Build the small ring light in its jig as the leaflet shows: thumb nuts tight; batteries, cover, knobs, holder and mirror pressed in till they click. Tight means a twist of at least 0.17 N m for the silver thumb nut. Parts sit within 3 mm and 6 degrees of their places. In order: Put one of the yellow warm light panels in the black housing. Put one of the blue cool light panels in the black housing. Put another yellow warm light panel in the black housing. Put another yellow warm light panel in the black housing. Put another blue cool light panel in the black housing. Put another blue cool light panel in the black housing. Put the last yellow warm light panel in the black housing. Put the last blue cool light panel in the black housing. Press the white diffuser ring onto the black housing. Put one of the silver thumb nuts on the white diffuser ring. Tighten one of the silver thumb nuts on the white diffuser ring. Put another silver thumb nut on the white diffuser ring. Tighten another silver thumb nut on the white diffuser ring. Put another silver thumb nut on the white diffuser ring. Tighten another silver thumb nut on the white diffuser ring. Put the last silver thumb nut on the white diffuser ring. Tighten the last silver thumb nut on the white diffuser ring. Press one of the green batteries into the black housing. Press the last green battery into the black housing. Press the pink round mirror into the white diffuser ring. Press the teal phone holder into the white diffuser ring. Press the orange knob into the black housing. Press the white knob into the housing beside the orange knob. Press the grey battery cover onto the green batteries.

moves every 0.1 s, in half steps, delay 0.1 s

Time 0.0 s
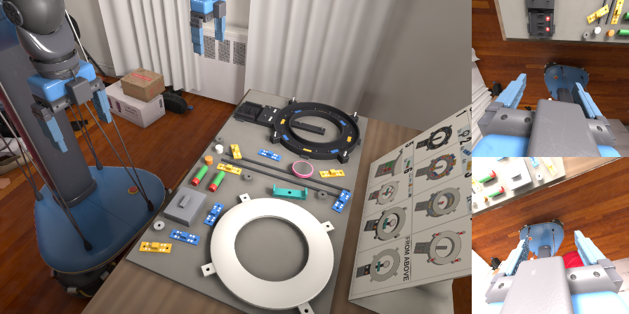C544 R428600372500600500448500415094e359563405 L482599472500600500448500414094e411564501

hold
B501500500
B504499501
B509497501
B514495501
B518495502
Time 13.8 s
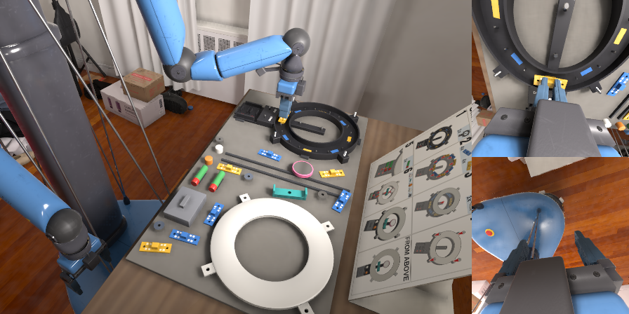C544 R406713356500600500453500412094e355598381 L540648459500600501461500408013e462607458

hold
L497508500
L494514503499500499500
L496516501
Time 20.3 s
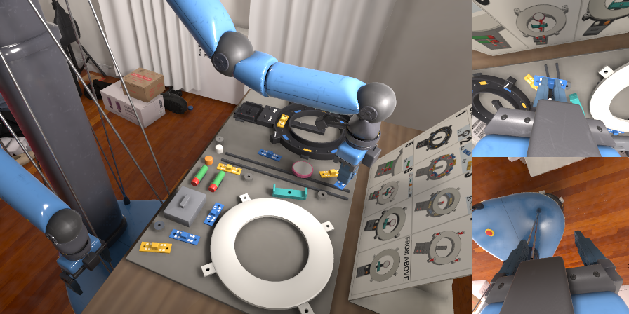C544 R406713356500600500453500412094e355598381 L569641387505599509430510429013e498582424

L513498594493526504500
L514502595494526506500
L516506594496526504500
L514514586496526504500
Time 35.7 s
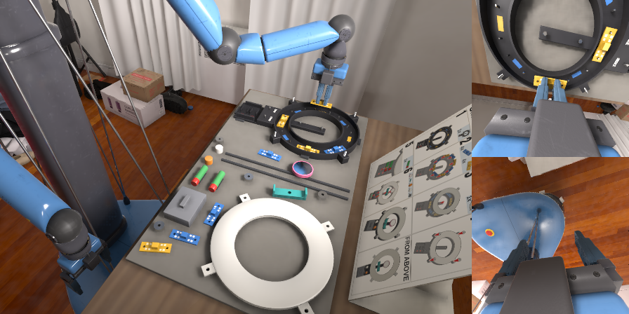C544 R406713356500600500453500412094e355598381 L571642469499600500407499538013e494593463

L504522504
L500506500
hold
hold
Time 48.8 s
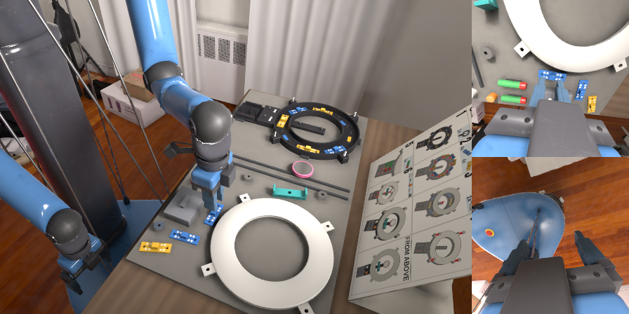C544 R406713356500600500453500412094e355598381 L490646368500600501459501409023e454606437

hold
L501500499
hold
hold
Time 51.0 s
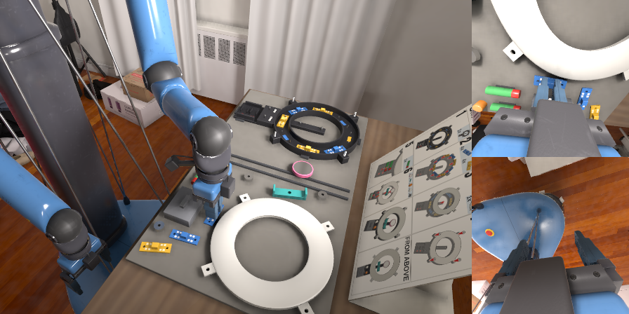C544 R406713356500600500453500412094e355598381 L490654367500600500461500408013e454606438

L501468499
L504456504500496500500
L515452521500490500500
L528456540500484500500
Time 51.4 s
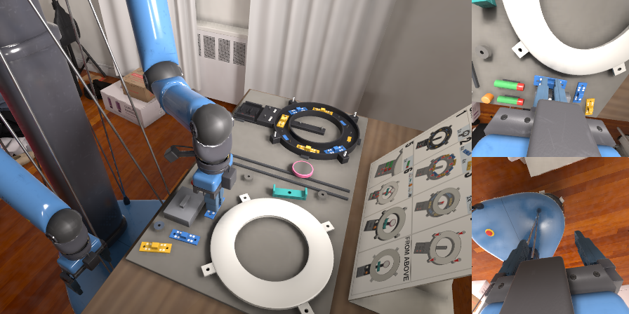C544 R406713356500600500453500412094e355598381 L490647367500600500462500408013e454605437

L542472560500478500500
L553490577499476499500
L557500587499476499500
L560500590500474497500
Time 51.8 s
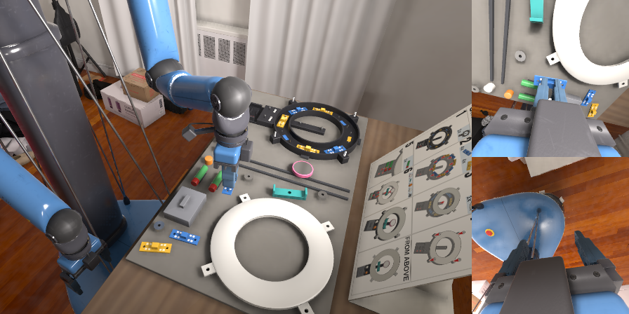C544 R406713356500600500453500412094e355598381 L499641380500600499476499403013e454607443

L561500589500474497500
L560500587501474499500
L561500586501474499500
L562502587501476499500
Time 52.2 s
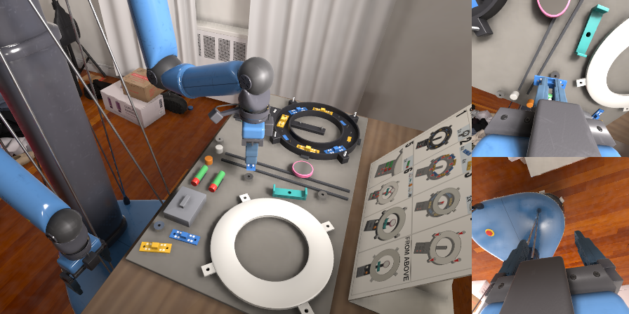C544 R406713356500600500453500412094e355598381 L513641402501600498498498400013e453608449

L562502587501476499500
L564500586501474499500
L564500583503474500500
L562500582503474500500
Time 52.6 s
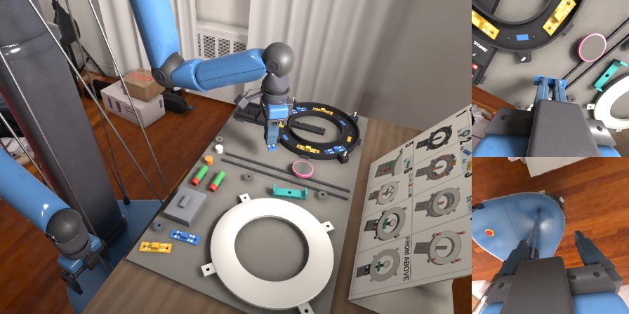C544 R406713356500600500453500412094e355598381 L527641421502600498518498402013e456608452

L560508579503476503500
L553520571503478503500
L535530547501482501500
L517534523501488499500
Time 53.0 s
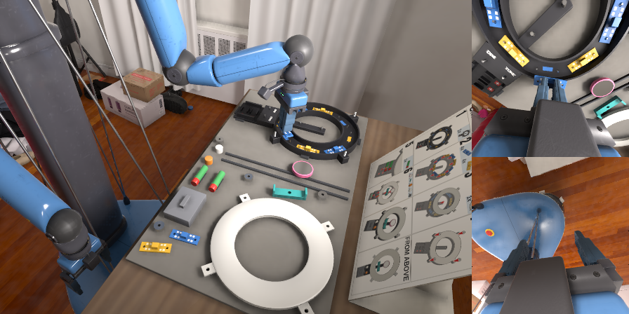C544 R406713356500600500453500412094e355598381 L538643435500600500533500406013e463606453

L504522507
hold
L499500499500500500500
L501500499
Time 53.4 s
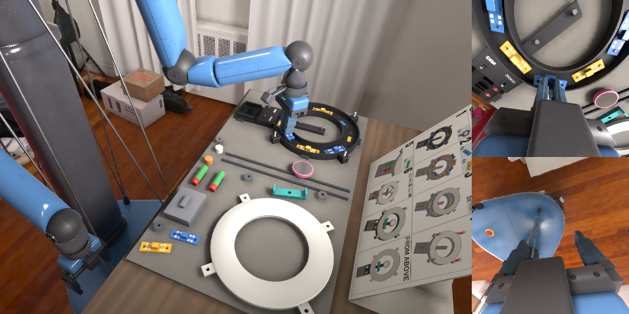C544 R406713356500600500453500412094e355598381 L540648439500600500538500408013e463606454

hold
hold
hold
L499508501
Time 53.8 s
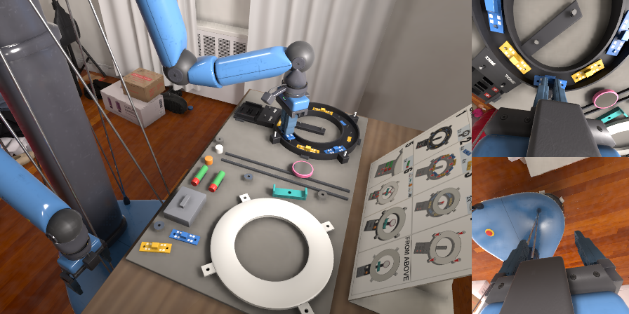C544 R406713356500600500453500412094e355598381 L540648438500600500538500408013e463606454

L500516500499500501500
L500518500
L503514500
L500514500
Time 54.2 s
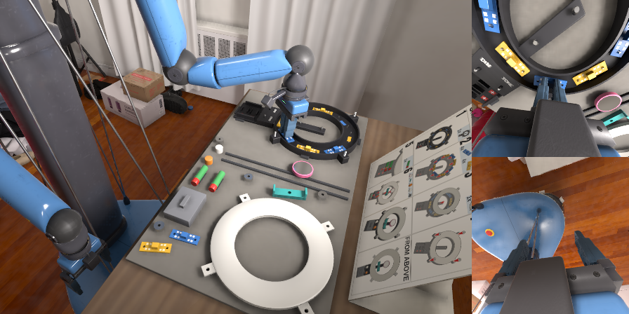C544 R406713356500600500453500412094e355598381 L540651438499600500538500408013e463606454

L500512500
L500508500
hold
hold
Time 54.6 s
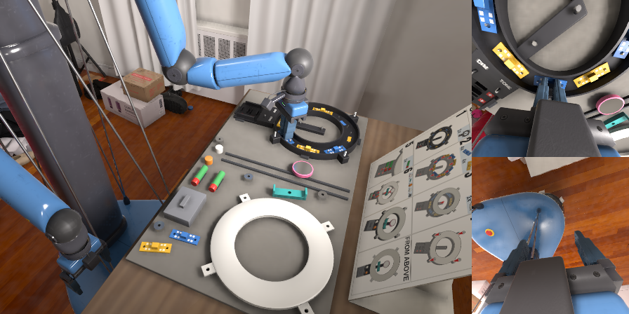C544 R406713356500600500453500412094e355598381 L540653438500600500538500408013e463606454

L500506500500500500515
L500506500500500500507
hold
hold
hold
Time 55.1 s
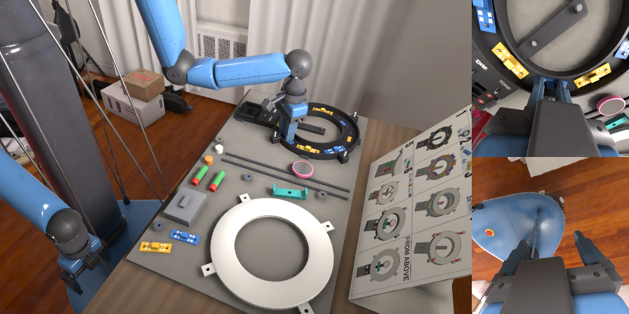C544 R406713356500600500453500412094e355598381 L540653439500600500538500408023e463606454

L500500500
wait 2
L500488500
L500476500
L497460494500508500500
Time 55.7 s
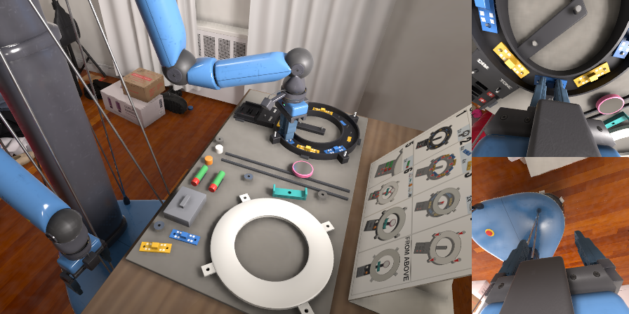C544 R406713356500600500453500412094e355598381 L540652439500600500538500408020e463606454

L492452486500516500503
L474462467500526500500
L454478450500534500500
L444490440500538500500
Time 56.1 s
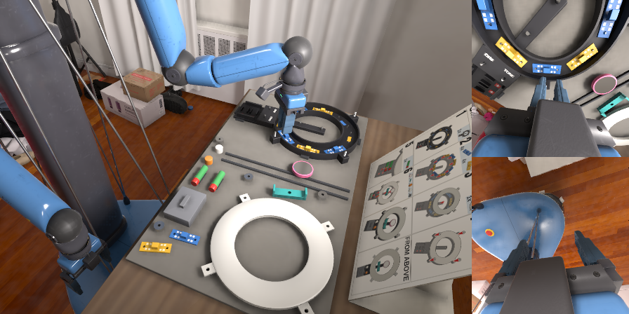C544 R406713356500600500453500412094e355598381 L537644435500600500527500404020e462606453

L443496438499538501500
L444500437499536501500
L446500436500536500500
L446498436500538500500
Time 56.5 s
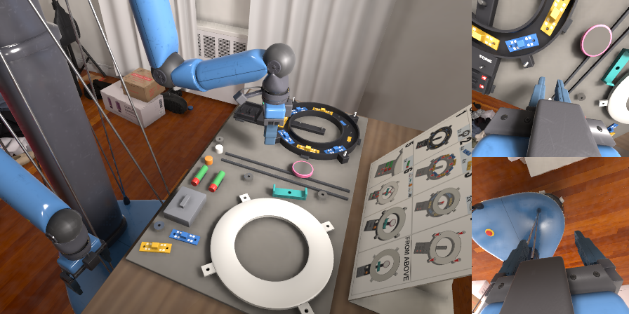C544 R406713356500600500453500412094e355598381 L524642419500600500495500400023e455608452

L446498436500538500500
L446500436499538501500
L444500437499538501500
L446500438499538501500
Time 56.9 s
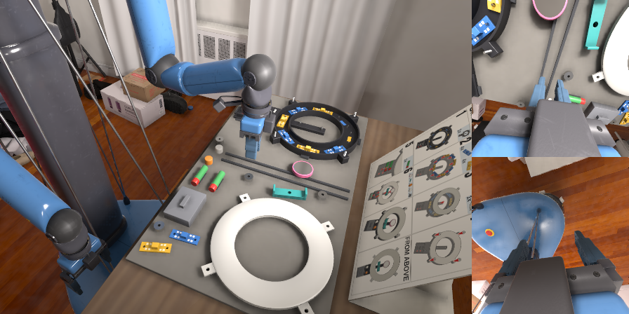C544 R406713356500600500453500412094e355598381 L512642405500600500466500406023e452608452

L447500437499538501500
L446500436500536500500
L444502437500536500500
L444502434499538501500
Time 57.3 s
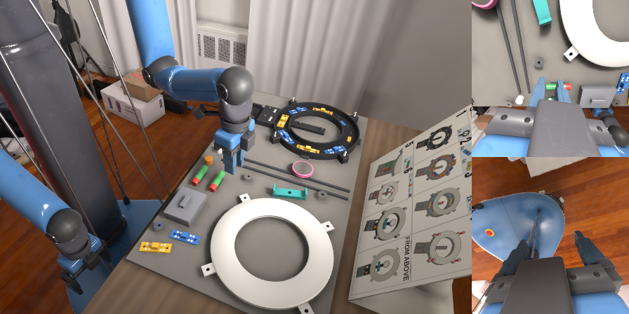C544 R406713356500600500453500412094e355598381 L499642391501600500441501419023e450608450

L444500431500538503500
L444496431501536501500
L444496434499538501500
L444500437499538501500
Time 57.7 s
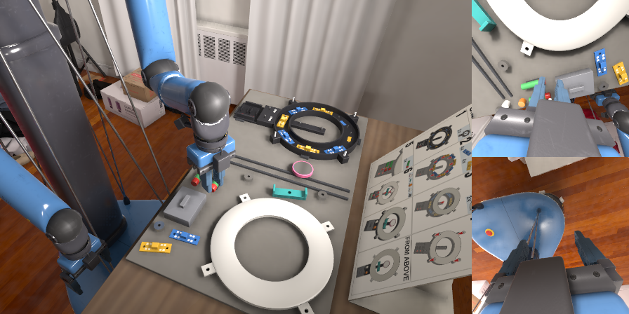C544 R406713356500600500453500412094e355598381 L487642376500600501420501439023e451607444

L447502437499536501500
L447500437499536501500
L444498437500538500500
L446500438500538500500
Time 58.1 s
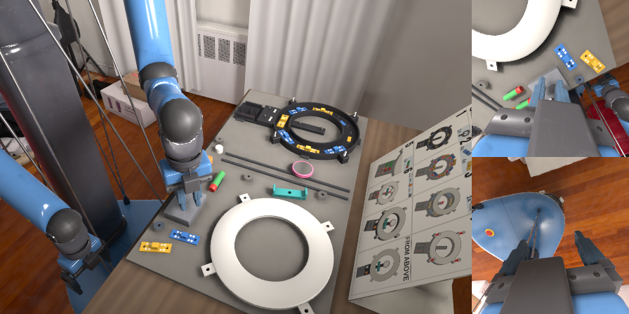C544 R406713356500600500453500412094e355598381 L476642364500600501408500461023e451606436

L447502437499538501500
L447508437499538501500
L451516441499536501500
L467526460499528501500
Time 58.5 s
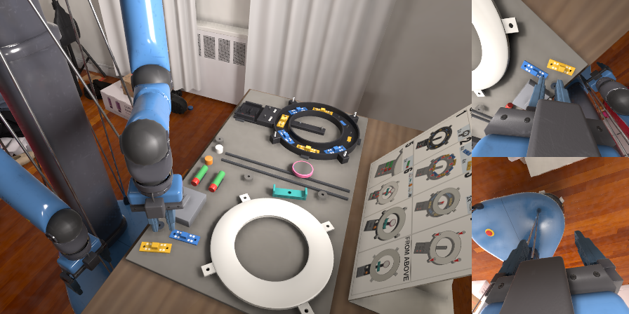C544 R406713356500600500453500412094e355598381 L463644348500600501400500494023e450603426

L482530481499520499500
L492520494
L499506499499502501500
hold
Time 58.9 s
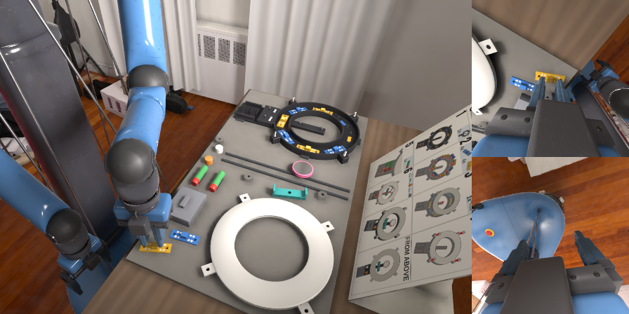C544 R406713356500600500453500412094e355598381 L459649344501600501400501506023e448601422

hold
L500510500
L501520501
L501524501
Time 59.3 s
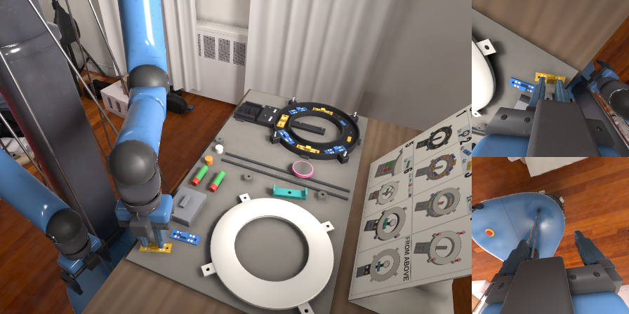C544 R406713356500600500453500412094e355598381 L459650344500600500400500506023e449601422

L500520500
L500512500
hold
hold
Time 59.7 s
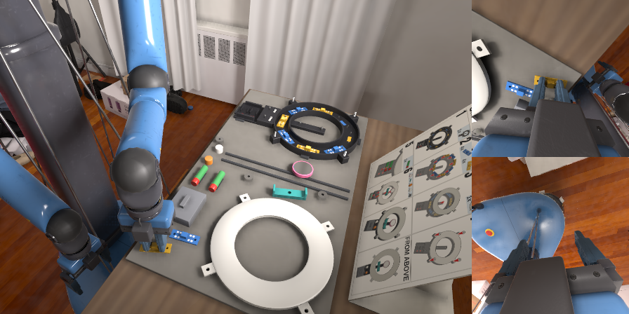C544 R406713356500600500453500412094e355598381 L460654344500600500400500506023e449601423

L500500500500500500477
hold
hold
hold
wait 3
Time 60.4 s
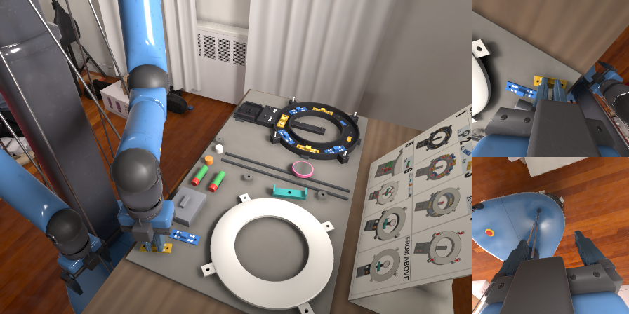C544 R406713356500600500453500412094e355598381 L460654344500600500400500506013e449601423

hold
L500492500
L500482500
L501466501500496500500
L506452506500492500500
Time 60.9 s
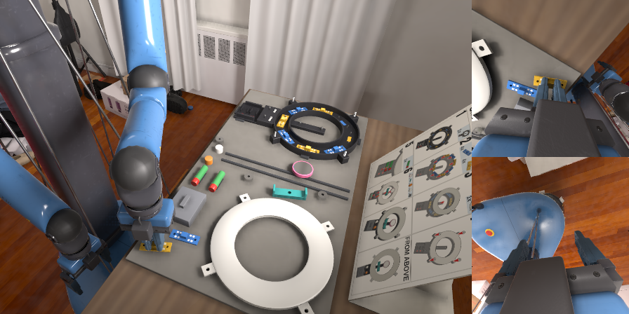C544 R406713356500600500453500412094e355598381 L460652344500600500400500506013e449601423

L525452520500488500500
L550462538500484500500
L570478552500482500500
L583492559501480499500
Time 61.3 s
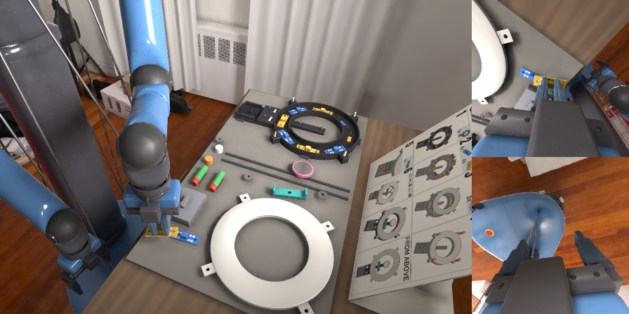C544 R406713356500600500453500412094e355598381 L465642348500600500400500497013e450602425

L588500562501478499500
L588502559501478499500
L587500561501478499500
L584498563500478500500
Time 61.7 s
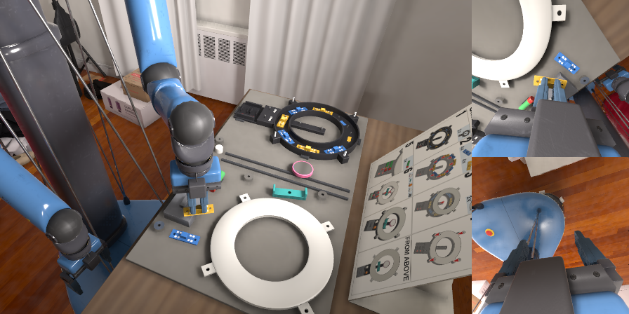C544 R406713356500600500453500412094e355598381 L484642362500600500402500481013e454604433

L583500562500478500500
L584500561501478499500
L584498561501478499500
L584498561501478499500
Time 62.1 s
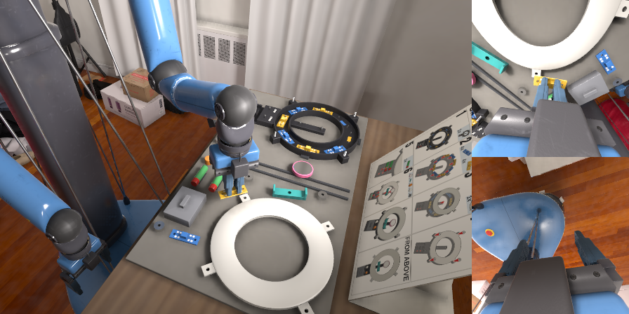C544 R406713356500600500453500412094e355598381 L503641375500600500407499464013e458605438

L585502562501478499500
L587504563501476499500
L587502561501478499500
L585500559500478500500
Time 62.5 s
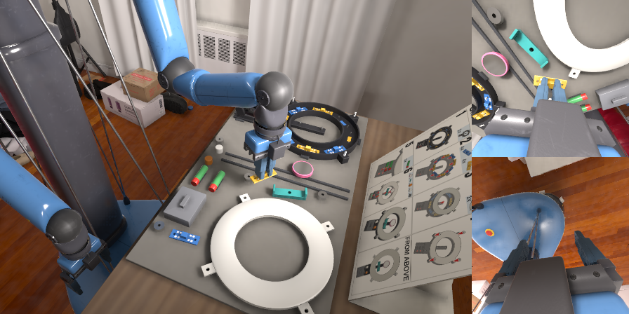C544 R406713356500600500453500412094e355598381 L522642389500600500414500449013e464605440

L584500558500478500500
L584500558501478499500
L585500559501478499500
L585500559500478497500
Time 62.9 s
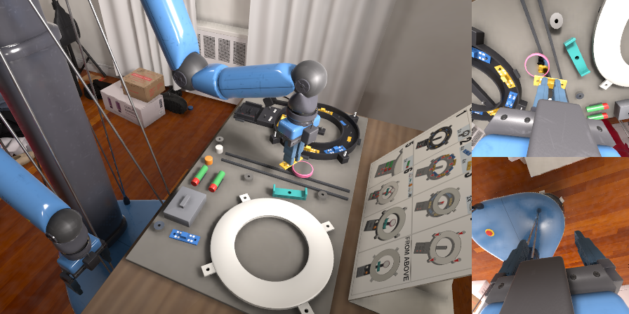C544 R406713356500600500453500412094e355598381 L540642403499600500424499435013e473602441

L583500562500478497500
L583500565501478499500
L584498563500478500500
L584494561500478500500
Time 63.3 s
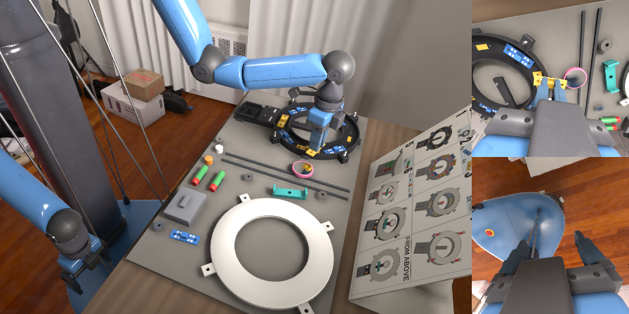C544 R406713356500600500453500412094e355598381 L559642417500600500436500423013e485597443

L585496562501478499500
L585502562501478499500
L580508559500478497500
L571514553500480497500
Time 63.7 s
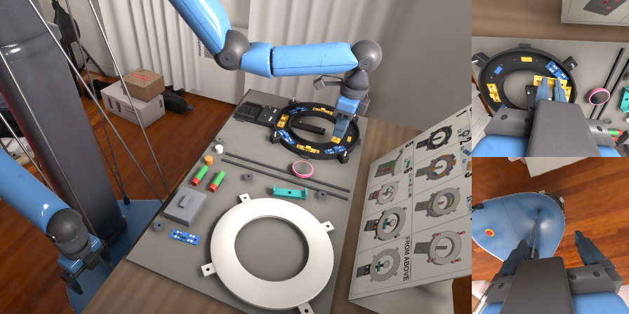C544 R406713356500600500453500412094e355598381 L578642430499600500450500413013e500588446

L546524536500486500500
L522528517500490500500
L506520503
hold
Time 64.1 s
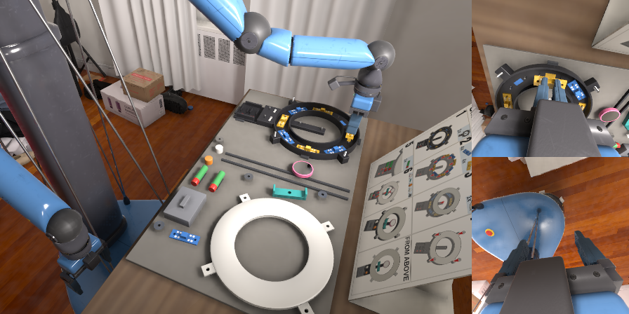C544 R406713356500600500453500412094e355598381 L588647439499600500461500408013e510579449

hold
hold
L501508499
L500514497499500499500
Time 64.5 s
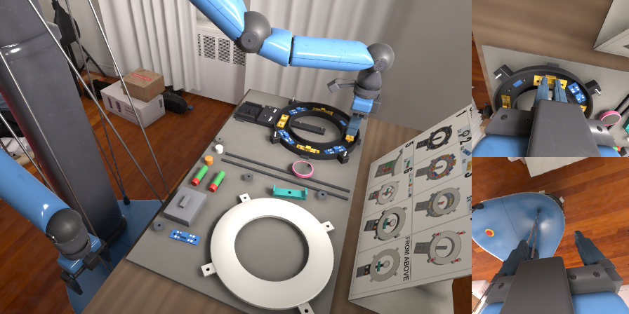C544 R406713356500600500453500412094e355598381 L588648439500600500461500408013e510579449

L500514497
L499514499
L500512500
L500512500
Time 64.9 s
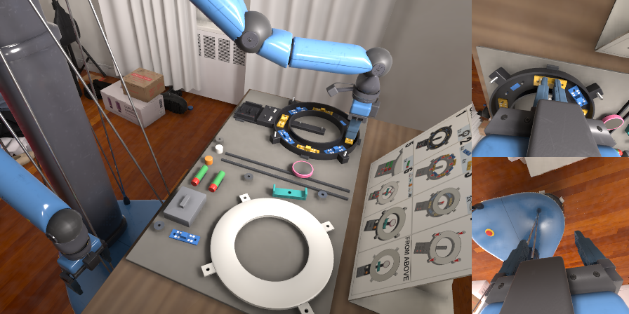C544 R406713356500600500453500412094e355598381 L588651438500600500461500408013e510579449

L500508500
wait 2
L499502499500500500514
L499502499500500500507
hold
